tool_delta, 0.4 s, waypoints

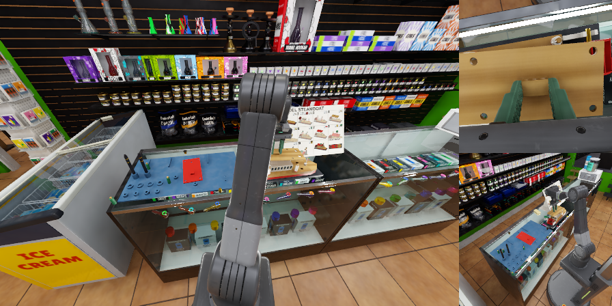R 231 441 619, 0 98 -20, -100 -1 -7, 31. Head 4 36. Camera 579, 0 59 81, 100 0 0

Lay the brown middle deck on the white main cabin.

R506468518503501491490 E501500
